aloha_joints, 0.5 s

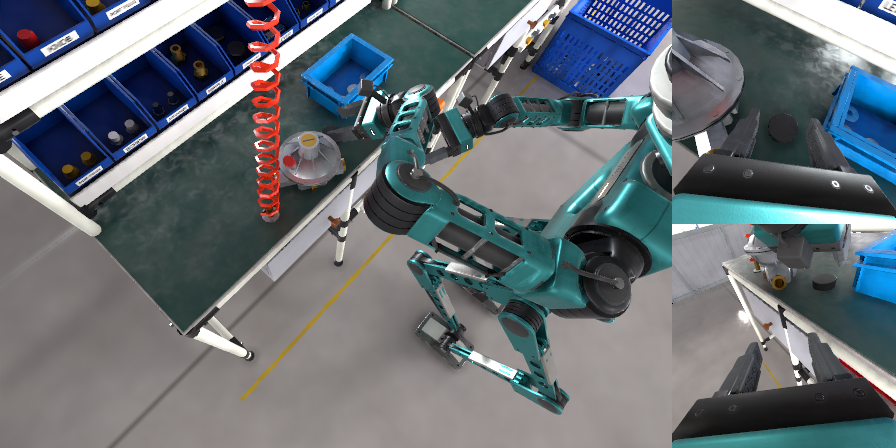R joints 29 28 -50 121 -142 46 6, 432 49 203, 48 78 -39, 85 -52 0, 62. L joints 104 23 -116 98 -132 80 109, 595 145 246, 72 32 -61, 41 -91 0, 63. Torso joints 8. Camera 244 586 944, 24 -32 -91, -74 -67 4
[1.817, 0.405, -2.024, 1.705, -2.309, 1.392, 1.903, 0.67, 0.508, 0.487, -0.871, 2.106, -2.482, 0.809, 0.101, 0.66, 0.008]

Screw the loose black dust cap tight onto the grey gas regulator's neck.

[1.758, 0.430, -2.053, 1.670, -2.390, 1.270, 1.863, 0.61, 0.508, 0.488, -0.871, 2.106, -2.482, 0.809, 0.100, 0.66, 0.008]
